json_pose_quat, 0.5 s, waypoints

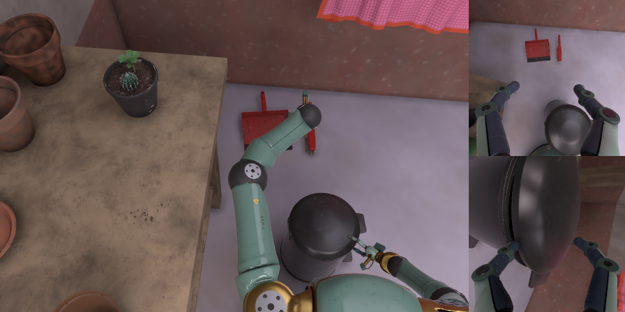R 408 -128 397, 53 67 -51, 27 44 86, 57, tips 0 -35 96, 0 33 97. L 658 100 759, 61 0 -79, 0 -100 0, 57, tips 0 34 96, 0 -34 97. Camera -52 211 1716, 50 6 -86, 11 -99 -1
{"right": {"position": [0.408, -0.128, 0.397], "rotation": [0.175, 0.260, 0.830, 0.461], "gripper": 0.057, "thumb": [0.000, -0.035, 0.096], "index": [0.000, 0.033, 0.097]}, "left": {"position": [0.658, 0.100, 0.759], "rotation": [0.001, -0.947, -0.001, -0.322], "gripper": 0.057, "thumb": [0.000, 0.034, 0.096], "index": [0.000, -0.034, 0.097]}}

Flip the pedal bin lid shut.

{"right": {"position": [0.375, -0.171, 0.450], "rotation": [0.175, 0.260, 0.831, 0.460], "gripper": 0.056, "thumb": [0.000, -0.034, 0.097]}, "left": {"thumb": [0.000, 0.034, 0.097], "index": [0.000, -0.033, 0.097]}}
